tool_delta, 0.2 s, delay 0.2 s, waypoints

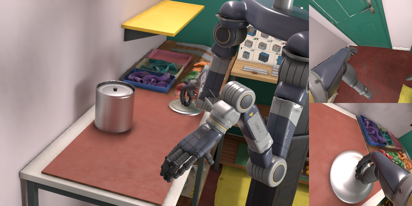R 248 874 1917, 0 100 0, -54 0 84, 16, tips 15 30 124, 24 62 125, 6 61 125, -10 40 66, -22 39 59. L 147 609 906, 0 100 0, 86 0 50, 96, tips 15 29 113, 21 -123 113, 4 -123 114, -13 -124 111, -29 -119 91. Base. Camera 910, 4 42 91, 100 -9 0

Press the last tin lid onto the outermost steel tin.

R500500500500500499484t501512497i499492498m500493498r500500495l501501497 L500499500t499500500i500500500m500500500r500500500l500500499 B500500500
